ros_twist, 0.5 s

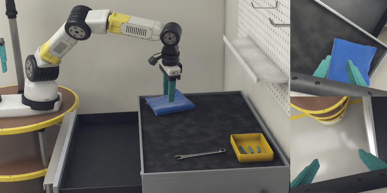R 511 51 1230, 0 0 -100, 0 100 0, 110. L 354 693 1038, -17 -5 -98, -95 -27 18, 43. Camera 2135 569 1726, -93 2 -36, 3 100 -4

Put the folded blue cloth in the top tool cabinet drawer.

right_twist: {linear: {x: 0.000, y: 0.000, z: 0.000}, angular: {x: 0.00, y: 0.00, z: 0.00}}
right_gripper: {position: 0.110}
left_twist: {linear: {x: -0.008, y: 0.026, z: -0.046}, angular: {x: 0.00, y: 0.00, z: 0.00}}
left_gripper: {position: 0.047}
